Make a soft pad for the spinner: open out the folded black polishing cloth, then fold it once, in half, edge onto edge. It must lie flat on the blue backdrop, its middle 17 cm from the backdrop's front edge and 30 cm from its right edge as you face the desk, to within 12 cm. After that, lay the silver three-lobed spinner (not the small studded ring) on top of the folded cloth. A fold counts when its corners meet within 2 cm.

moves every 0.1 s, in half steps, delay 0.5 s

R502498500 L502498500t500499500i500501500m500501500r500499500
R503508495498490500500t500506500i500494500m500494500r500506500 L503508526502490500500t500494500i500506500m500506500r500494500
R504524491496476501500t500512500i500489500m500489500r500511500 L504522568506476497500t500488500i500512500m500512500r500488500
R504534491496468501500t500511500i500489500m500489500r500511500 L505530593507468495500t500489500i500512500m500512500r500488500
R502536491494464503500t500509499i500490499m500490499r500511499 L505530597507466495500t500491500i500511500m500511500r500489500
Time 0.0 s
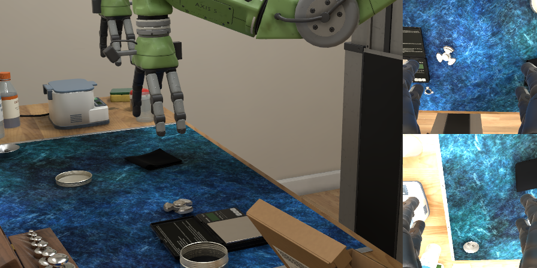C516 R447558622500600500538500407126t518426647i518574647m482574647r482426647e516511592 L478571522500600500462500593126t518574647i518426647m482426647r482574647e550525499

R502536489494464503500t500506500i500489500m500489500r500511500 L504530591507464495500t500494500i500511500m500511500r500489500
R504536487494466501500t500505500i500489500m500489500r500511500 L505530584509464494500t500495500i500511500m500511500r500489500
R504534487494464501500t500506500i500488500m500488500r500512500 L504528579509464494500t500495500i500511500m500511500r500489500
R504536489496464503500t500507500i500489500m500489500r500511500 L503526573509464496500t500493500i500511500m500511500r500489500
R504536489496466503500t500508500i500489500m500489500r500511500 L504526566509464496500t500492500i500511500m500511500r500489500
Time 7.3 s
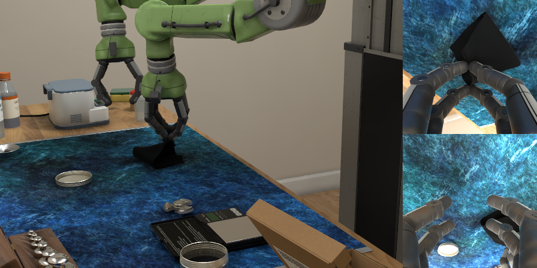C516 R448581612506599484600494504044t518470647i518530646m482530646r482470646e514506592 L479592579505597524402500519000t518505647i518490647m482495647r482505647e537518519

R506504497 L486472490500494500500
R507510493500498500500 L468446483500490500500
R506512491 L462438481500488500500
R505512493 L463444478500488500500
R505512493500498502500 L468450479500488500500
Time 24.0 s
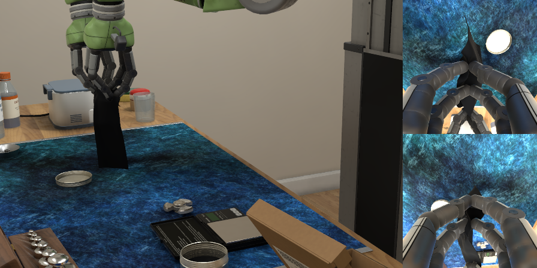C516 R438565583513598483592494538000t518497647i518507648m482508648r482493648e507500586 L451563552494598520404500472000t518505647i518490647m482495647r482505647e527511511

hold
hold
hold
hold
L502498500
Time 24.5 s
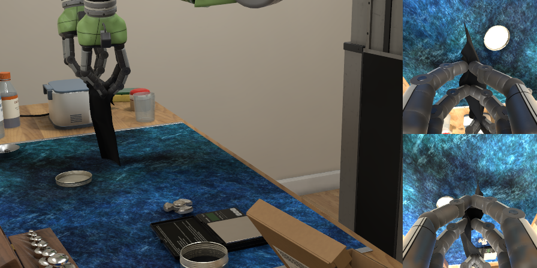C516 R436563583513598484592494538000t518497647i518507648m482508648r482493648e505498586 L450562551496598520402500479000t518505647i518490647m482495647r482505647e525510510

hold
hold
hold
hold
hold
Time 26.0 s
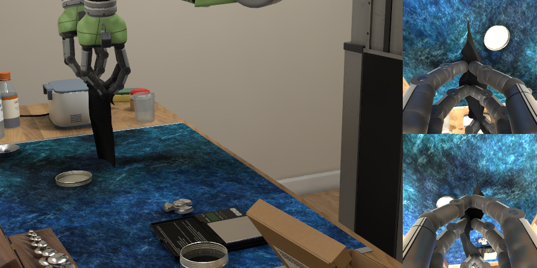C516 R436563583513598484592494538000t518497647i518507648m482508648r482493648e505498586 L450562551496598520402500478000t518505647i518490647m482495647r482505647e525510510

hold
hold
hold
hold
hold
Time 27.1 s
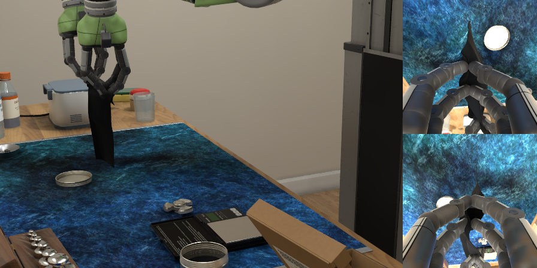C516 R436563583513598484592494538000t518497647i518507648m482508648r482493648e505498586 L450562551496598520402500478000t519505647i518490647m482495647r482505647e525510510

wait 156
R500504500508514497500 L498506498498508500500
R498510500513528492500 L494516499498516500500
R498516500514532489500 L494522501498518500500
R502520502516532489500 L500524502498518500500
R515524505517534491500 L513526506498520500500
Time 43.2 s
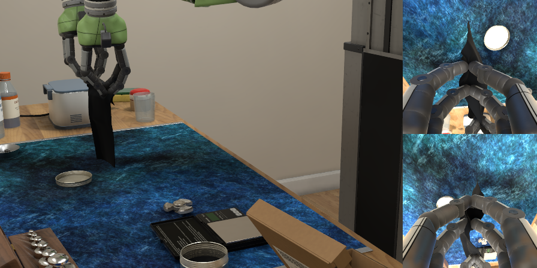C516 R436563583513598484592494538000t518497647i518507648m482508648r482493648e505498586 L450562551496598520402500478000t518505647i518490647m482495647r482505647e525510510

R528526507517534493500 L528530509498520500500
R545530512517534493500 L543534512496518501500
R554534517517532493500 L552538517496518501500
R558540518517532493500 L556542518498520500500
R560544517519534494500 L557546522498520500500
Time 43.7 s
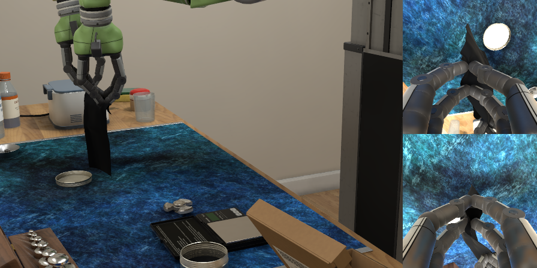C516 R437568584519598492598482509000t518497647i518507648m482508648r482493648e502500585 L450568552499598519400500495000t519505647i518490647m482495647r482505647e522508512

R560548519519534494500 L557552522498518502500
R562550519519532494500 L559554522498518502500
R560548517519532494500 L559550520498518500500
R560546515520532496500r500528484 L559548520498520500500
R555542514520532498500 L554546519498520500500
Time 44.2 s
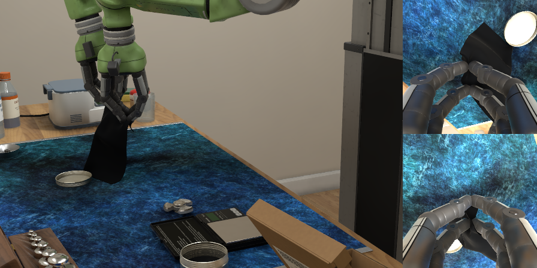C516 R450578589524597502594477475000t518497647i518507648m482508648r482493648e512506584 L463580557502599516401500513000t519505647i518490647m482495647r482505647e530514513

R554542515520530498500 L552546517498518500500
R549540513516524497500 L548544516498514500500
R545536512512518498500 L541540515498510502500
R537532514 L537536514500506502500
R533528512 L530532511
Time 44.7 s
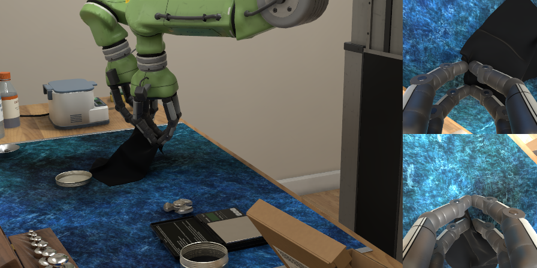C516 R466592594530595511580481443000t518497647i518507648m482508648r482493648e522513583 L478594563504599513405500531000t519505647i518490647m482495647r482505647e539519513

R520516507 L519518505
hold
L502500500
hold
R502498500
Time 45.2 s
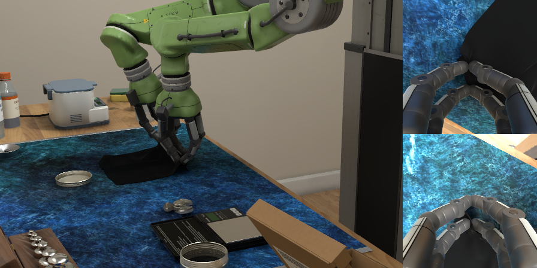C516 R478602598533593515572485432000t518497647i518507648m482508649r482493648e529516583 L489605567505599511408500539000t519505647i518490647m482495647r482505647e544522514

R504498499500502500500
hold
hold
hold
hold
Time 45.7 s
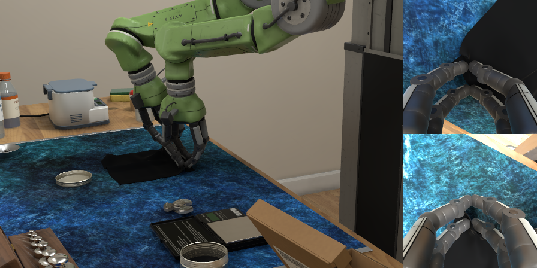C516 R478602598533593515572486432000t518497647i518507648m482508649r482493648e529516583 L489606567504599511408500539000t519505647i518490647m482495647r482505647e544522514

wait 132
L504502499
R502500500t500518490i500474485m500472484 L504504499m500525486r500475486
R502502500t500510493i500483490m500481489r500518489 L504504501t500489494i500517492m500516491r500484491
R502502502t500493498i500501497m500500496r500499496 L504502499t500505498i500501498m500497497r500502497
R503502504t500482499i500513499m500512498r500486498 L506500499t500515499i500489500m500485499r500515499
R503502506498500500500t500483500i500515500m500515499r500484499 Lt500517500i500486500m500484500r500516500
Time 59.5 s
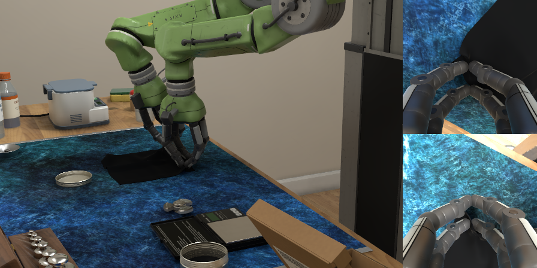C516 R478602598533593515571485431000t518497647i518507648m482508649r482493648e529516583 L489606567504599511408500539000t519505647i518490647m482495647r482505647e544522514

R501502506m500514501r500485501 L504498499
R501502508m500507500r500493500 L504500497t500505500
R502502510498500498500m500502500r500498500 L504500497i500498500
R502500512 L504498497t500499500
R506498519498504498500
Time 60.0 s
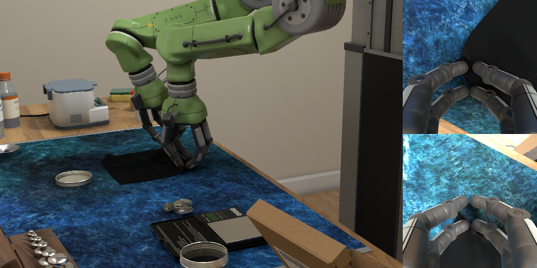C516 R478603599533593514571485431017t518483646i518516646m482516646r482484646e529517583 L490607567504599511408500539018t519518646i518483646m482485646r482515646e545522514

R509496525498506498500 Lt500503500i500496501m500496500r500504500
R511496524497508496500e491494506 L504498499
R510494521497510496500t500496500i500503500m500503500r500497500e491492506 L504494497m500496500
R504486513500520498500i500504500e491492506 L504484497502500500500i500498500r500502500e500498500
R503478506504530499500m500503500 L502478498e505508493
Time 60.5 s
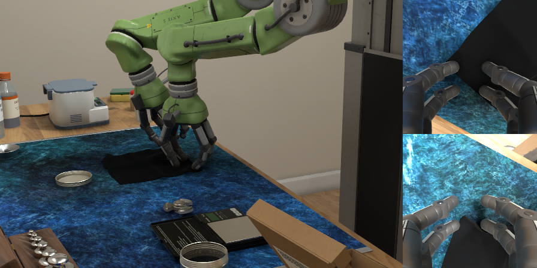C516 R478604603535593512570483431027t518478646i518522647m482522646r482477646e528517584 L490607567504599511408500539028t519522647i518478646m482478647r482522647e545522514

R500474502504534501500 L502480500502500500500
R500476500504536501500t500499500 L502484500502500498500
R500486500506536499500 L500486500502500498500
R500494498508538499500 L500490502502500500500
R501498492508538499500 L498494502502500500500
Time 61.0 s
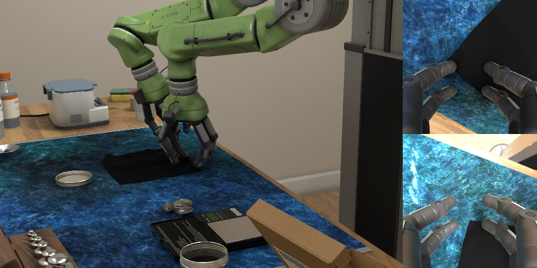C516 R480600607538593504555481419035t518475646i518525647m482525646r482475646e526515585 L490604567505599512408500538036t519526646i518474647m482474647r482526647e546522513

R501500486508536499500 L500496500502500500500
R501500484508536499500
R500498480508538499500 L502498500
R502500475508538499500
R501500473508538499500
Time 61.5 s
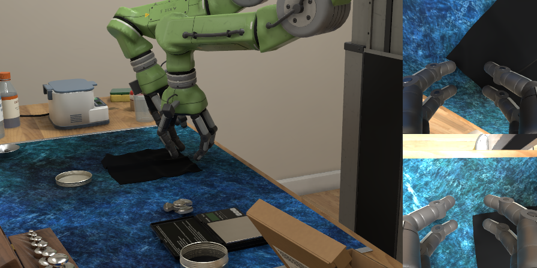C516 R479598606538592496523487404036t518474646i518526647m482526646r482474646e526516586 L490601568506599514408500538036t519526646i518474647m482474647r482526647e546522512

R503500471508538499500
R502500467508536499500e508502497
R504502465508536499500e509502496
R504502465506534499500e511502496
R504500477504522499500
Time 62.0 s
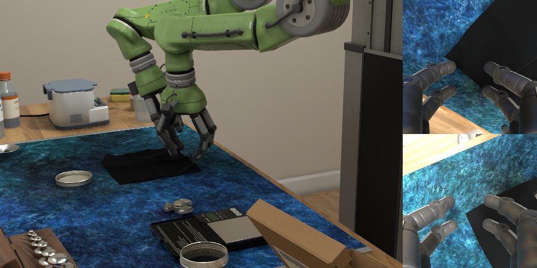C516 R479598601537592491492494401036t518474646i518526647m482526646r482474646e526517585 L490601568506599514408500538036t519526646i518474647m482474647r482526647e546522512

hold
hold
hold
R496512501500498502500 L502508500500498500500
R492524499501496504500 L502518500500494500500
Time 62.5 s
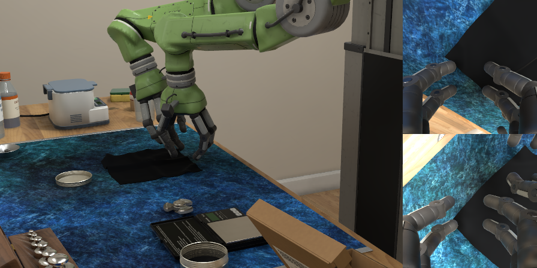C516 R479599592535593486462501408036t518474646i518526647m482526646r482474646e529518584 L490601568506599514408500538036t519526646i518474647m482474647r482526647e546522512

R494526499501494504500 L502522500
R498522500 L502518498500496500500
R500518500 L502516500
R502512500 L502514500
R502506500 L502508500
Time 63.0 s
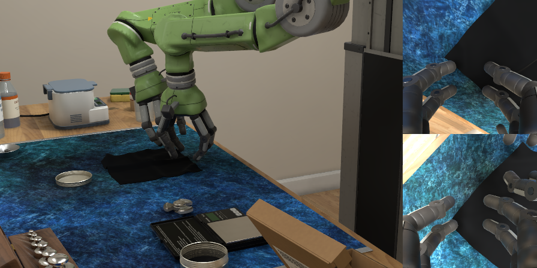C516 R478602592534593487464500407036t518474646i518526647m482526646r482474646e528519584 L490603568506599514407500536036t519526646i518474647m482474647r482526647e545522513

R502502500
Rr500499501
hold
Rt500502500i500497500m500498501r500501501 Lt500498500i500502500m500503500r500497500
Rt500505500i500495500m500496500r500504500 Lt500495500i500504500m500505500r500495500
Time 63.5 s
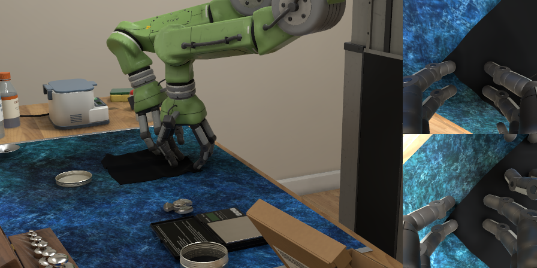C516 R478606592534593487465500406036t518474646i518526647m482526646r482474646e527520585 L489607568506599514406500535036t519526646i518474646m482474647r482526647e544522514

Ri500495500 Lm500505500r500495500
Rt500505500i500495500m500495500r500505500 Lt500495500i500504500m500505500r500495500
Rt500505500i500495500r500505500 Lt500495500i500504501m500505500r500495500
Ri500495500m500496500 Lt500495500i500504501m500505500r500495500
Rt500505500i500495500m500495500r500505500 Lt500495500i500504500m500505500r500495500
Rt500504500i500495500r500504500 Lt500495500i500505500m500506500r500494500
Rt500504500i500495500m500495500r500504500 Lt500495500i500505500m500506500r500494500
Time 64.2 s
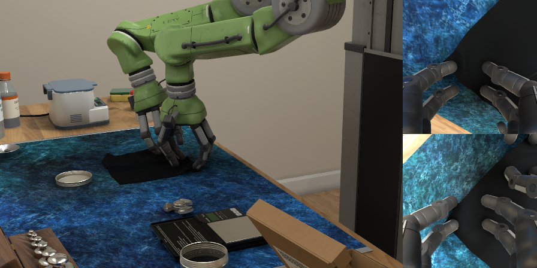C516 R477606593533593487465500406026t518479646i518521647m482524646r482477646e527520585 L489607568505599514406500535028t519521646i518477646m482479647r482521647e544522514

Rt500504500i500495500m500495500r500504500 Lt500495500m500506500r500494500
Rt500504500i500495500m500495500r500504500 Lt500495500i500504501m500506500r500494500
Rt500504500i500495500m500495500r500504500 Lt500495500i500504501m500506500r500494500
Rt500504500i500495500m500495500r500504500 Lt500495500i500505500m500506500r500494500
Rt500504500i500494500m500495500r500504500 Lt500494500i500505500m500506500r500494500
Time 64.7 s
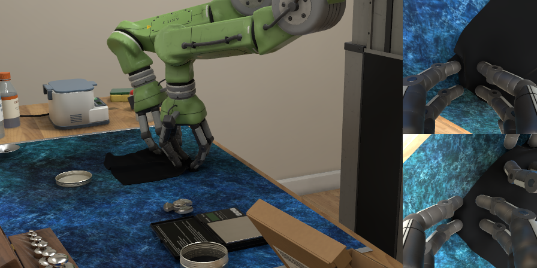C516 R477606592533593487465500406013t518485646i518514647m482520646r482483646e527520585 L489607568505599514406500535017t519515647i518482646m482486647r482514647e544522514

Rt500504500i500494500m500494500r500504500 Lt500494499i500505500m500507499r500493499
Rt500505500i500494499r500504500 Lt500493499i500505500
Rt500505500i500494499m500494499r500504500 Lt500493499i500505500
Rt500506499m500493499r500504500 Lt500497499i500506500m500506498
Rt500507499r500505500 Li500507499r500494498
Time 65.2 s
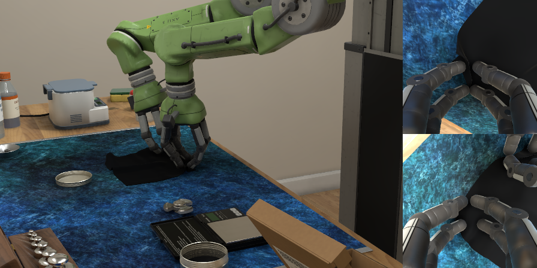C516 R477606592533593487465500406000t518492646i518507647m482517647r482488646e527520585 L489606568505599515406500535006t519510647i518488647m482493648r482507648e544522514

Rr500505500 Lt500493497i500507497m500509496r500491496
Rm500493499r500505500 Lt500486494i500514493m500518491r500482491
Rt500505498m500493499r500504500 Lt500480490i500522487m500525485r500474485
Rr500503500 Lt500479489i500524486m500527484r500473484
Rm500492499
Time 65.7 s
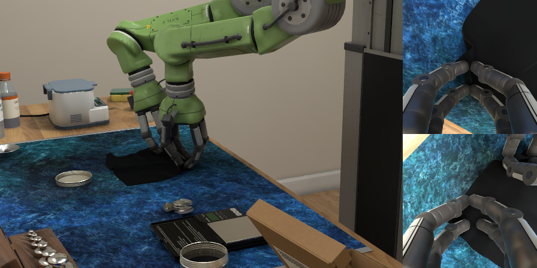C516 R477605592533593487465499406000t518494648i518506649m482516647r482493646e527520585 L489606568505599515406499535000t518508648i518492648m482494649r482506649e544522514

hold
Rm500492499
Rm500491499
hold
Rm500490498
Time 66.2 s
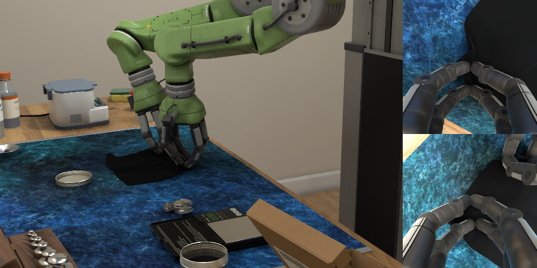C516 R477605592533593487465499406000t518495649i518507649m482515649r482499647e527520585 L489606568505599515406499535000t518507648i518493647m482495648r482505648e544522514

Rm500489498
hold
hold
Rm500488498
Rm500488497
Rm500488497
Rt500509496i500488494m500487494r500506497
Rt500514493i500480490m500479490r500514492
Rt500519489i500472484m500471485r500521487
Rt500520489i500470483m500470485r500522487
Rm500470485
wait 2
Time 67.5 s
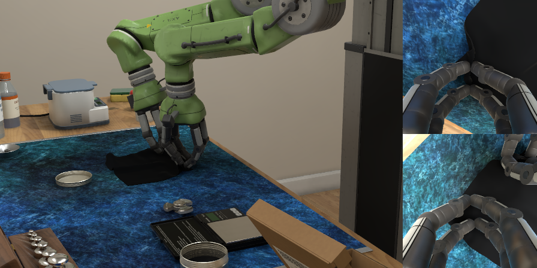C516 R477605592533593487465499406000t518496648i518507649m482512648r482501646e527520585 L489606568505599515406499535000t518507648i518493647m482495648r482505648e544522514

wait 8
R505504503 L507504495
R500494502 L503492493
R498482498 L499480494
R493470495r500521487 L493470497t500482491i500521489m500524487r500476487
R495470495 L493470495t500487495i500514494m500517492r500483492
R499480496 L497482496t500489495i500512494m500515493r500485493
R502492498 L502494498
Lm500515493
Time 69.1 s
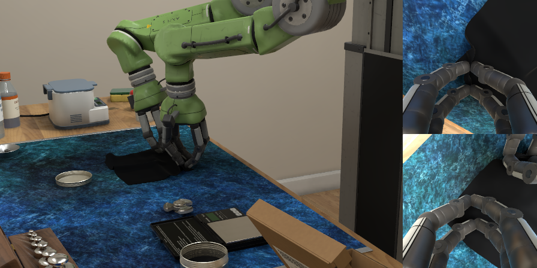C516 R477604592533593487465500406000t518497648i518507649m482511648r482502646e527520585 L489605568505599514406500535000t518506648i518493647m482495648r482505648e545522513

Rt500499499i500498498m500495498r500494501 Li500513494
Rt500498499i500499498m500496498r500493501
hold
Rt500502498i500496497m500494497r500500498
Rt500504498i500493497m500492497r500505497
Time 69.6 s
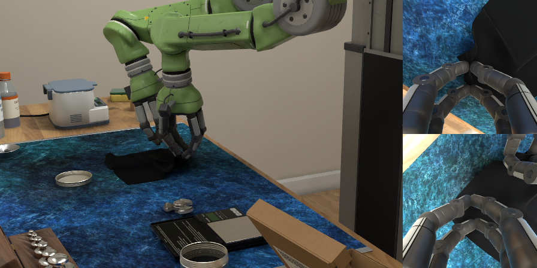C516 R476599591534593488465500406000t518497648i518507649m482511649r482502646e527519585 L488601567506599514406500535000t518506648i518492647m482495648r482505648e544522513

Rt500504498i500493497
hold
hold
Rm500495498
hold
hold
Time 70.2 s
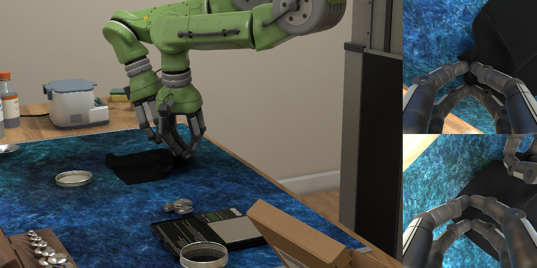C516 R476600592534593487465500406000t518494647i518507647m482507647r482495646e527519585 L488601567506599514406500535000t518506648i518491647m482495648r482505648e544522513

Rt500503498i500494497
hold
Rr500504498
Ri500495498
hold
hold
Rt500503499m500496498
hold
hold
Rt500503498i500496498
hold
Rt500502498r500504498
hold
hold
hold
hold
hold
hold
Rr500503498
hold
hold
Rm500497498
hold
hold
hold
hold
hold
hold
hold
hold
hold
hold
hold
hold
hold
hold
Rt500502499
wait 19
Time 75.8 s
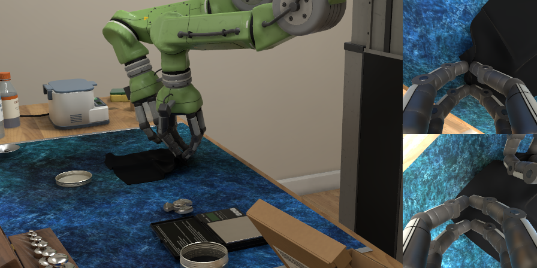C516 R476600592534593487465500406000t518493645i518506646m482507646r482494645e527519585 L488601567506599514406500535000t518506647i518491647m482495648r482505648e544522513

hold
hold
hold
hold
hold
hold
hold
hold
hold
hold
hold
hold
hold
hold
hold
hold
Rm500496499r500504499
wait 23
Rm500497498r500503498
hold
hold
Rr500503499
hold
hold
hold
hold
hold
hold
Rm500496499
hold
Rt500503499
hold
hold
hold
hold
hold
hold
Rt500502499
hold
hold
hold
hold
hold
hold
hold
hold
hold
hold
Rr500504499
hold
hold
hold
hold
hold
hold
hold
hold
hold
hold
hold
hold
hold
hold
hold
hold
Rr500503498
hold
hold
hold
hold
hold
hold
hold
hold
hold
hold
hold
hold
hold
hold
hold
hold
R508500501500498502500i500497499 L502506500
R513500502501498504500t500497500i500503500m500502500r500497500 L504512501
R515500503503498506500t500485501i500515501m500514501r500485501 L504512501
R513500504503496506500t500477501i500524501m500522501r500476501 L504510501
R513502502501496504500t500480500m500520500 L502508500
R511502502501496504500t500490500i500513500m500512500 L502508500
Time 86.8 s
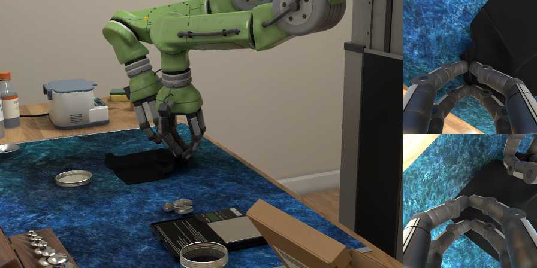C516 R477600592533594488465500406000t518493646i518506646m482507646r482494645e528519584 L488602567506599514406500535000t518505647i518491647m482495648r482505648e544522513

R509504502503498504500i500505499 L502506500
R506504501503498506500i500501499m500501500r500499500 L504506499
R506504499t500501500
R506506497501498504500i500499500r500501500
R502508500t500501500
